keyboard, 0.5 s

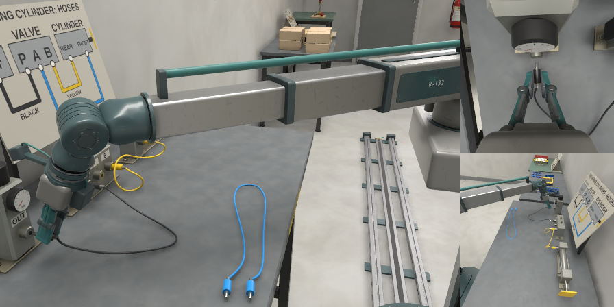R -321 423 637, -42 90 12, 26 0 97, 12. Camera 490, 0 39 92, 100 0 0

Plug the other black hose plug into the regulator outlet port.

> a15 w4 x12
